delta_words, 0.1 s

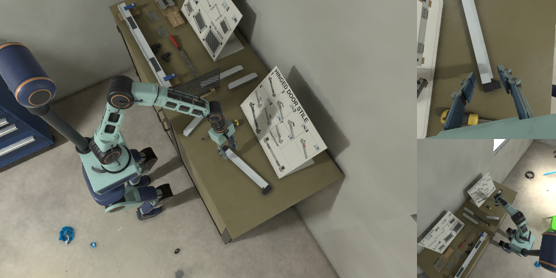R 84 1293 450, 25 94 -24, -70 1 -71, 55. Base. Camera 1355, -1 93 37, 100 1 0

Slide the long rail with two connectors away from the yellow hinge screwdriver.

R right 30 up 2 near 25 tipaway 0 B500500500
